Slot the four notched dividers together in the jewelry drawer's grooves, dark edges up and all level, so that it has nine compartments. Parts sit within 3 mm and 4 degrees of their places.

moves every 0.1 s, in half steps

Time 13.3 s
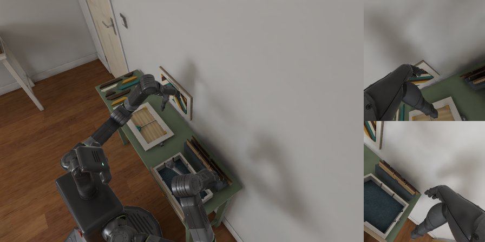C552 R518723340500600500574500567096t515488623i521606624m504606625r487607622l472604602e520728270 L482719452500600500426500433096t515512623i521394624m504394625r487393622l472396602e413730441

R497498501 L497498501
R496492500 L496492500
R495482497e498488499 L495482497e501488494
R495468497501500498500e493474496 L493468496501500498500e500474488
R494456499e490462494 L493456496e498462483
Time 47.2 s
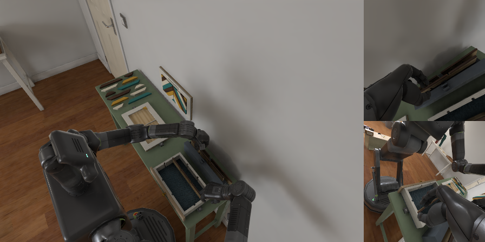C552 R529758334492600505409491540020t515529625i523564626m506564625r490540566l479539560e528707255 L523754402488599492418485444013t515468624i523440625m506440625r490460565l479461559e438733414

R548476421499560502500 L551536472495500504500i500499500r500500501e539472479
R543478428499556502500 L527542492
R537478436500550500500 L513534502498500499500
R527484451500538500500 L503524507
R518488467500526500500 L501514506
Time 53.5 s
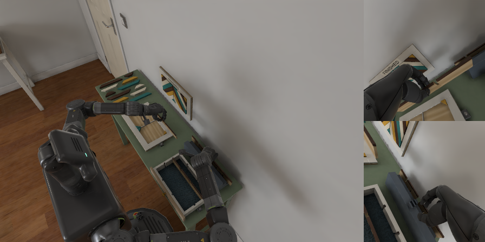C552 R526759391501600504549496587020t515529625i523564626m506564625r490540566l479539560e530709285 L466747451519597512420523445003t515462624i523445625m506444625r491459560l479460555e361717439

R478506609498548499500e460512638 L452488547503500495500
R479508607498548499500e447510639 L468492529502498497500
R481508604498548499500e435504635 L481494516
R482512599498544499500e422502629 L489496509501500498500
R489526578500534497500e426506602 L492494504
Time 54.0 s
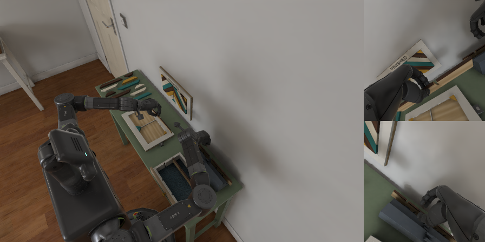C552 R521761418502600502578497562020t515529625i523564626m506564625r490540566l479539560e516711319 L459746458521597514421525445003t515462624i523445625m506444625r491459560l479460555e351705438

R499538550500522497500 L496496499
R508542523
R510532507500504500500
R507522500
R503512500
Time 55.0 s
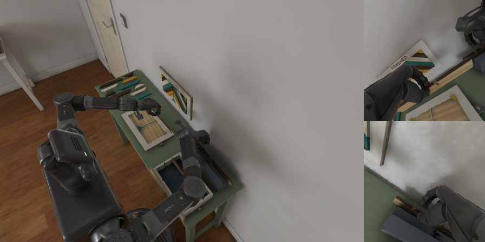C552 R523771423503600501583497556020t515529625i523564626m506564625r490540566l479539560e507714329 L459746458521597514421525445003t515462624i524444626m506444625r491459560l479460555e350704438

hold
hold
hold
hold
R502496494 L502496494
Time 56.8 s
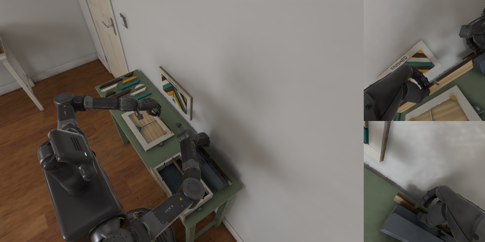C552 R523776423503600502583496556020t515529625i523564626m506564625r490540566l479539560e506717328 L459746458521597514421525445003t516462624i524444626m506444625r491459560l479460555e351704438

R500510497t500505500i500497500m500497500
Rt500507500i500494500m500495500
hold
Rt500506499i500494499m500495500
Rt500506499i500494499m500495500
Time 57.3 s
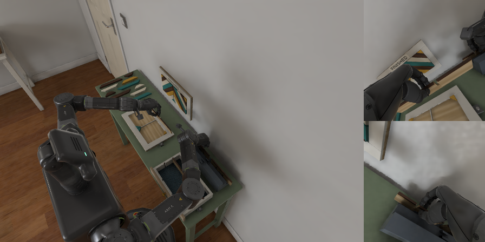C552 R523777423503600502583496556005t515537624i523557625m506558625r490540566l479539560e505718328 L459746458521597514421525445003t516462624i524444626m506444625r491459560l479460555e351704438

Ri500495500m500495500
Rt500499500i500501500m500495500
R500498497t501503499i500499499m500499499l500500499
Rt501506498m500499499r500500497l500500497
Rt501508498i500497500
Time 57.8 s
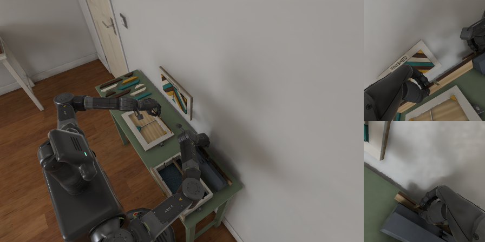C552 R523777423503600502583496556003t515538624i524556625m507556625r490540565l479540558e505718328 L459746458521597514421525445003t516462624i524444626m506444625r491459560l479460555e351704438

R500494497t500506498m499498499r500500497
R500480497i499497499r500500497l500500498
R500462497t500504499l500500498
R500450497m500497499r500501498l500501498
R500448497e511472505
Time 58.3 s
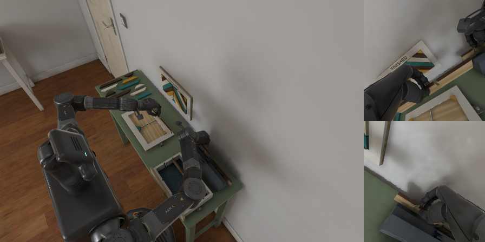C552 R523772423503600502583496556003t515538624i524556625m506556625r490540561l479540555e507716328 L459746458521597514421525445003t516462624i524444626m506444625r491459560l479460555e351704438

R500448497
R498446496r499501499
R490446490
R479450481500498500500
R462458466500486500500 Li499503499
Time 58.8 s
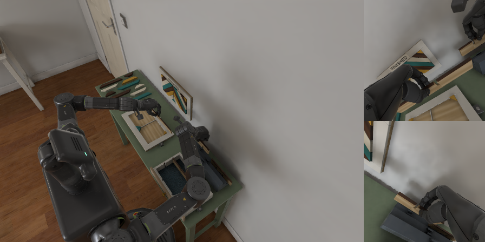C552 R520758421503600503582496557003t515538624i524556625m506556626r490541560l478541555e511710326 L459746458521597514421525445003t516462624i524444626m506444625r491459560l479460555e351704438

R452470454500470500500e539492454
R449478447500456500500
R456484447500446500500
R461484451500442500500
R463486452499442502500
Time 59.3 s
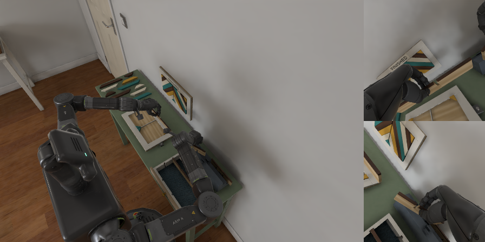C552 R509753409503600504552495585003t515538624i524556625m506556626r490541560l478541555e521709312 L459746457521597514421525445003t516462624i523444626m506444625r491459560l479460555e351704438

R462490454499442502500e529490445
R462494454500442500500
R462504454500442500500
R461514451499442502500
R463526452499442502500
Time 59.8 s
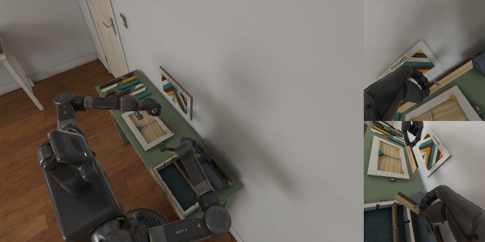C552 R499754398501600504504496600003t515538624i524556625m506556626r490541560l478541555e527708299 L459746458521597514421525445003t516462624i523444626m506444625r491459560l479460555e350704438

R463536452500442500500
R462540454502442501500
R462540454500444503500
R467536457499448502500
R472530463500456500500e501506488
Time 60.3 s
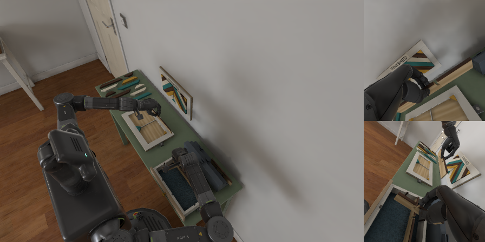C552 R490764387498600504457496590003t515538624i524556625m506556626r490541560l478541555e528712291 L459746458521597514421525445003t516462624i523444626m506444625r491459560l479460555e350704438

R479522473500466500500
R487514481500478500500
R492508487500486500500
R494506491500490500500
R497502493
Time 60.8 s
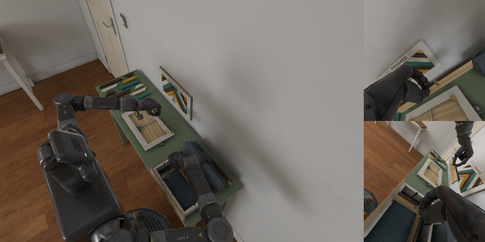C552 R487768384498600504443496582003t515538624i524556625m506556626r490541560l478541555e528713290 L459746458521597514421525445003t516462624i523444626m506444625r491459560l479460555e350704438

hold
hold
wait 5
R500506497
R500512497497500500500
R500516497
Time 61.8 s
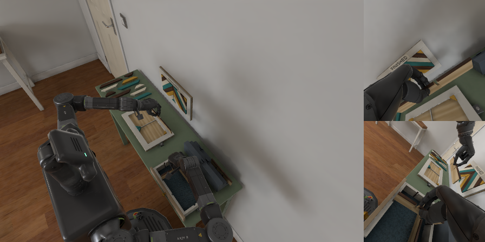C552 R487769383498600503443496582003t515538624i524556625m506556626r490541560l478541555e527714290 L459746458521597514421525445003t516462624i523444626m506444625r491459560l479460555e350704438

R501512498
R501512498
R500510497
R500510497
R500508497
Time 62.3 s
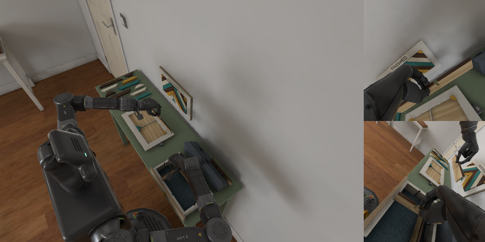C552 R487772383498600502443497582003t515538624i524556625m506556626r490541560l478541555e527715290 L459746458521597514421525445003t516462624i523444626m506444625r491459560l479460555e350704438

hold
hold
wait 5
R503498500
R503498502
R503500502
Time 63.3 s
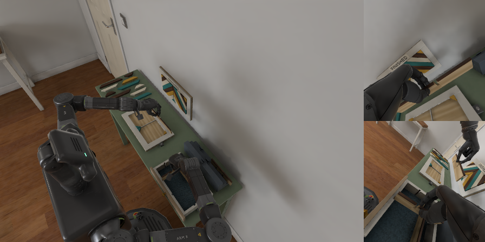C552 R487773384498600502443497582003t515538624i524556625m506556626r490541560l478541555e527716290 L459746458521597514421525445003t516462624i523444626m506444625r491459560l479460555e350704438

R501502498
R501506498
R501510498
R501516498
R500520497
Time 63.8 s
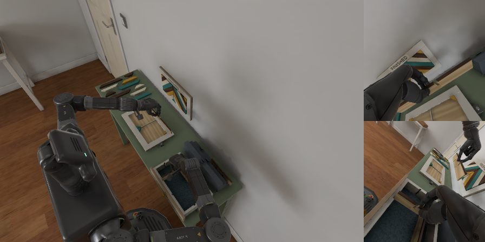C552 R487775384498600502443497582003t515538624i524556625m506556626r490541560l478541555e526717291 L459746458521597514421525445003t516462624i523444626m506444625r491459560l479460555e350704438

R500522497
R501522498
R501520498
R501518498
R500516497
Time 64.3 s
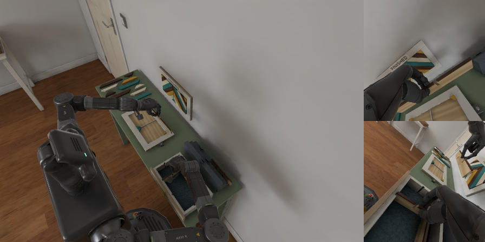C552 R487781384498600502443497582003t515538625i524556625m506556626r490541560l478541555e525720291 L459746458521597514421525445003t516462624i523444626m506444625r491459560l479460555e350704438

R501514498t499505498
hold
hold
R500498497
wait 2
Rt500503499i500499499m500499499
R500496497t501500500i501500500m500499500
R500494497t500499500i500501500m500501500
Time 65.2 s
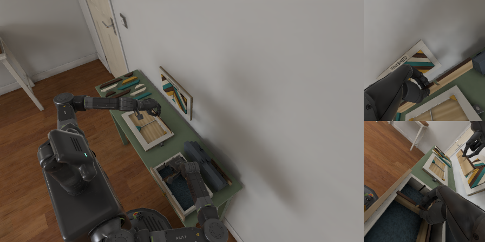C552 R487783384498600502443497582003t515537624i524556625m506556625r490541560l478541555e525721291 L459746458521597514421525445003t516462624i523444626m506444625r491459560l479460555e350704438

R501490498t500498500i500502500m500502500
R501476498t500498500i499503500m500503500
R501456498t500497500i500503500m500503500e510474502
R503438492t500495500i500506500m500506500r500500502l500500502e515462496
R510432482t500495500r500499504l501499503 L502498494
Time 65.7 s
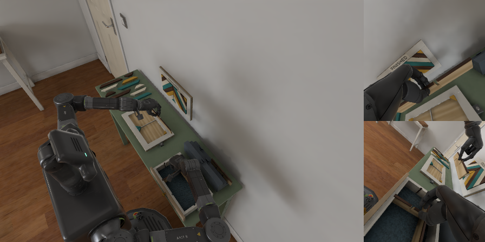C552 R488775384498600503443497582011t515534624i524560625m506560626r490541560l478541555e526717290 L459746458521597514421525445003t516462624i523444626m506444625r491459560l479460555e350704438

R529440459r500499505l501498503 L508500479
R546454437500500503500r500499503l501499503 L516506455499500502500
R561468420r500500502l500500502 L525510430498500503500
R565476414503498502500l500500501 L534512409498500503500
R566480412 L537516399498502503500
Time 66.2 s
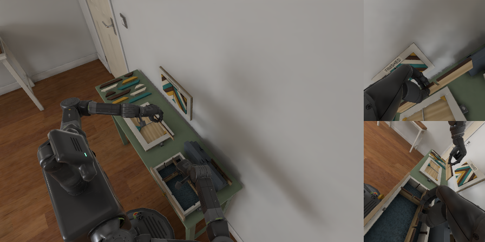C552 R499764369497600504443495582018t515530624i524564625m506564626r490540565l479539559e530711272 L464749445520597513420523444003t516462624i523444626m506444625r491459560l479460555e357714438

R565482414502500501500e497480410 L539516395497502505500
R567480415e493476412 L537518394497500505500
R565480414500500503500e488478416 L539518395497500505500
R565480414 L539518395497502505500
R565480414502500501500 L539520395497502505500
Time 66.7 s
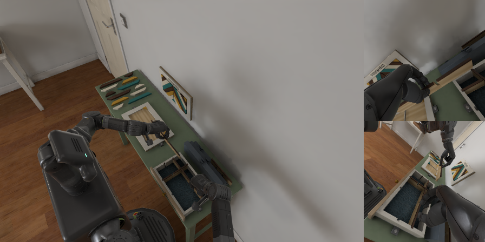C552 R516760347496600506443493582018t515530624i524564625m506564626r490540565l479539559e527706250 L473754419516598510419519444003t516462624i523444626m506444625r491459560l479460555e378735434

R566480417502500501500 L538522397497500505500
R564480415 L537524399497500505500e591552456
R564480415502500501500 L537526399495502504500t500496499e588544451
R563480417 L535526400495502504500e584540446
R557482425 L537528399497500505500e582540438
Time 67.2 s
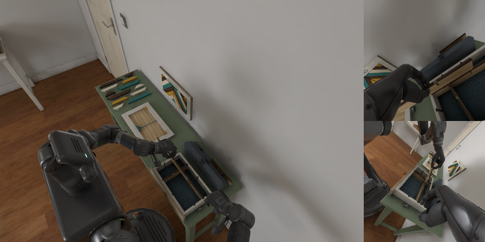C552 R532755325495600508443491582018t515530624i524564625m506564626r490540565l479539559e521702234 L483760393512599506418514444003t515462624i523445626m506445625r491459560l479460555e400748422

R548484438500500500500 L534526402497500505500e577532435
R535488454 L532524408
R522492469499500502500 L527522423496502502500
R511492484 L521516442
R509494491500500500500 L512510462
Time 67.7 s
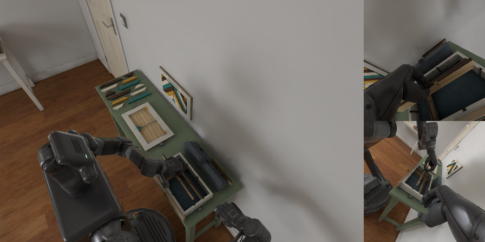C552 R541753314494599508443490582018t515530624i524564625m506564626r490540565l479539559e518700229 L491766371509600504417510445003t515463624i523445626m506445625r491459560l479460555e415755407

R502496497 L507504476499500502500
L503502485
R497498500 L503500492
hold
hold
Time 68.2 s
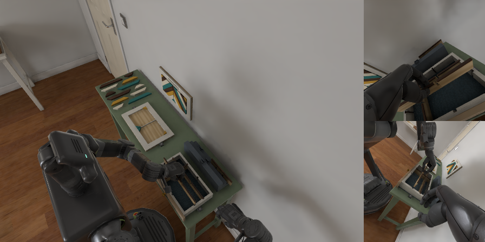C552 R542752313494599508443490582018t515530624i524564625m506564626r490540565l479539559e518700229 L492767367508600503417509445003t515463624i523445626m506445625r491459560l479460555e418756404

hold
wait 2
L496498502
R498498503 L495500504
R497498505
L498498503
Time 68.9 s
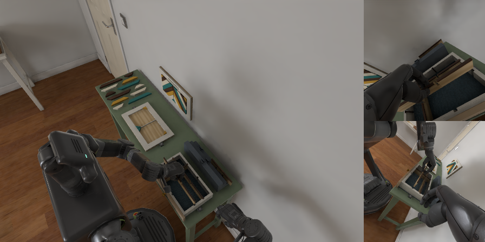C552 R542752314494599508443490582018t515530624i524564625m506564626r490540565l479539559e518700229 L492768368508600503417509445003t515463624i523445626m506445625r491459560l479460555e417756404

hold
hold
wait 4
L497506500500498500500
L498512499499498502500
L498514499
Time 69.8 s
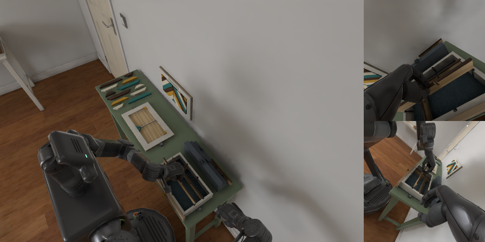C552 R542752314494599508443490582018t515530624i524564625m506564626r490540565l479539559e518700229 L492769368508600503418508444003t515463624i523445626m506445625r491459560l479460555e417756404

L500512500
L499512502
L497512500
L497510500
L499508502
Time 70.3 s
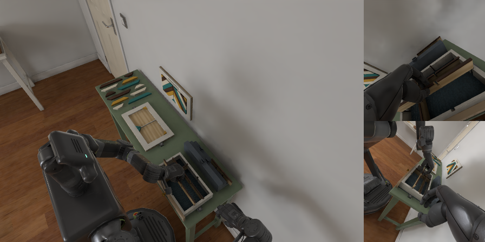C552 R542752314494599508443490582018t515530624i524564625m506564626r490540565l479539559e518700229 L492772367508600503418508444003t515463624i523445626m506445625r491459560l479460555e416757404

L499504502
hold
hold
hold
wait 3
L498498499e506496502
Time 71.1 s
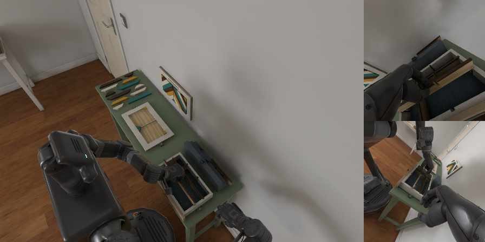C552 R542752314494599508443490582018t515530624i524564625m506564626r490540565l479539559e518700229 L492773367508600503418508444003t515463624i523445626m506445625r491459560l479460555e415757404

L501500496
L500504497
L498510499
L494508505
L493504510
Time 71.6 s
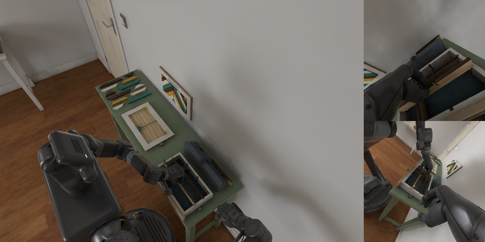C552 R542752314494599508443490582018t515530624i524564625m506564626r490540565l479539559e518700229 L492775367508600503418508444003t515463624i523445626m506445625r491459560l479460555e415757404

L494502508
L497506505
L496508502
L496508502
L497506500
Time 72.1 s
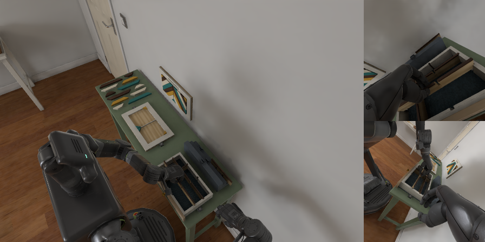C552 R542752314494599508443490582018t515530624i524564625m506564626r490540565l479539559e518700229 L491776368508600503418508444003t516463624i523445626m506445625r491459560l479460555e413757405

L499502502
hold
hold
hold
L502498497
L506500492
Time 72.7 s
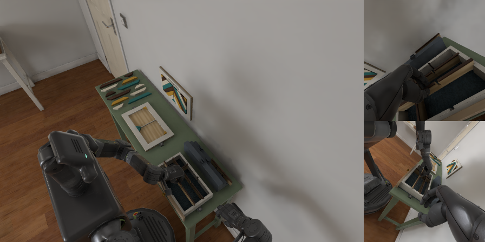C552 R542752314494599508443490582018t515530624i524564625m506564626r490540565l479539559e518700229 L491777368508600503418508444003t516463624i523445626m506445625r491459560l479460555e413757404

L504504491
L500508497
L494506505
L490502510
L491502509
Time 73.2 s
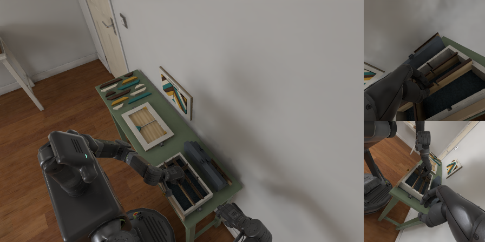C552 R542752314494599508443490582018t515530624i524564625m506564626r490540565l479539559e518700229 L492778367508600503418508444003t515463624i523445626m506445625r491459560l479460555e412758404

L497508505
L501508498
L506504492
L504502491
L501504496
